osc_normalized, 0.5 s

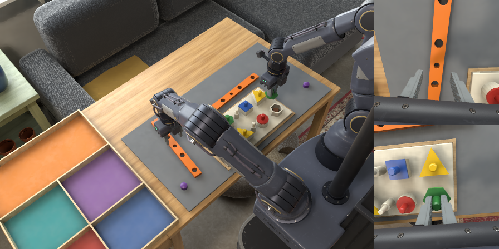R 391 -144 118, 0 0 -100, 0 -100 0, 15. L 517 267 81, 0 0 -100, -11 -99 1, 50. Base. Camera -159 672 1233, 48 -34 -81, -65 -75 -7

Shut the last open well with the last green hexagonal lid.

[-0.186, 0.016, -0.226, 0.000, 0.000, 0.000, 0.83, 0.000, 0.000, 0.000, 0.000, 0.000, 0.000, 0.09, 0.000, 0.000, 0.000]
